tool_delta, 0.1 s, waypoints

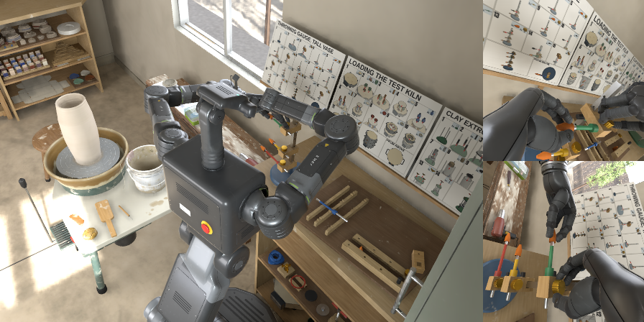R 176 1002 1326, 46 89 1, -3 0 100, 20, tips 15 31 124, 24 66 125, 6 65 124, -10 43 56, -22 42 51. L 117 1031 1423, 49 34 -80, -86 0 -52, 8, tips 15 -36 125, 24 -57 125, 6 -59 126, -10 -43 56, -22 -42 51. Base. Camera 1315, 0 67 74, 100 0 0

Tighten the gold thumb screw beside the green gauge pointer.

R499500501477501456505t500497500i500503500m500503500r499499501l500500500 L500500500500500500492t500491497i498503499m500506497r500500500l500500500 B500500500
